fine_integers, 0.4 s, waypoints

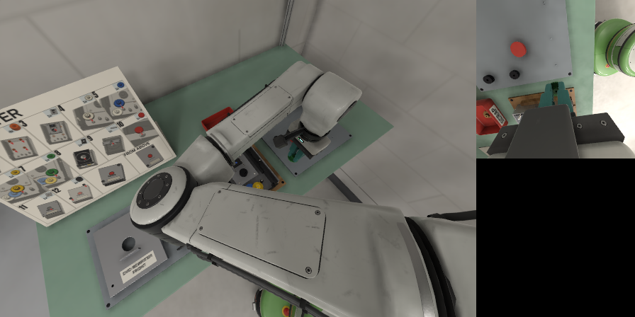R 591 -121 77, 0 0 -100, -100 1 0, 13. Base. Head -34 64. Camera 493 160 543, 36 -25 -90, -57 -82 0
59089,-12070,7658,22066,-22325,27,1259,0,0,0,-6019,11190

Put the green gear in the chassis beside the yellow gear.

59479,-2269,7706,22065,-22329,-3,828,-2,-6,-1,-6017,11190
